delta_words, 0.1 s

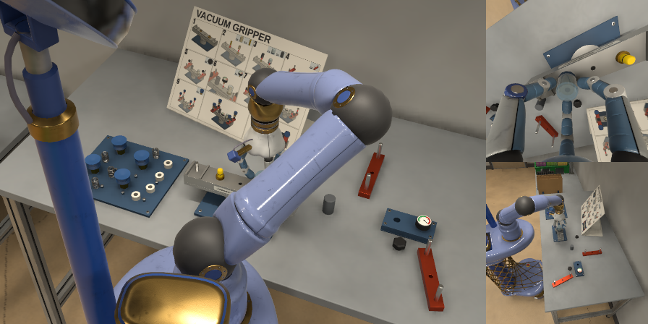R 55 1008 1032, 1 100 0, -22 1 98, 39, tips 0 -28 146, 24 14 147, -24 14 147. Base. Camera 1145, 1 68 73, 100 -1 0

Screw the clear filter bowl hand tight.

R right 0 ccw 16 open 1t500500500i500499500m500500500
